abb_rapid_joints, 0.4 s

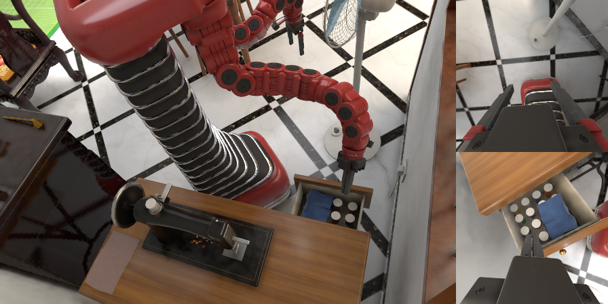R joints 95 6 -34 15 -91 -29 103, 279 -614 742, -38 -32 -87, -22 94 -25, 2. L joints 0 7 -30 27 -68 -39 -17, 499 61 774, 0 0 -100, 0 -100 0, 80. Torso joints 656. Camera -41 -1014 1811, 3 58 -81, 88 -40 -26
T_ROB_R: MoveAbsJ [94.6,6.0,-34.3,15.0,-90.9,-28.8,102.9], vmax, fine, tool0;
T_ROB_R: g_MoveTo 1.9;
T_ROB_L: MoveAbsJ [0.0,6.7,-30.3,26.8,-67.5,-39.2,-16.8], vmax, fine, tool0;
T_ROB_L: g_MoveTo 80.0;
Set_torso [655.9];

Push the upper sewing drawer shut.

T_ROB_R: MoveAbsJ [72.9,6.2,-27.8,16.4,-91.5,-29.6,106.7], vmax, fine, tool0;
T_ROB_R: g_MoveTo 6.0;
T_ROB_L: MoveAbsJ [-0.1,6.6,-30.1,26.7,-67.1,-39.2,-16.6], vmax, fine, tool0;
Set_torso [658.0];
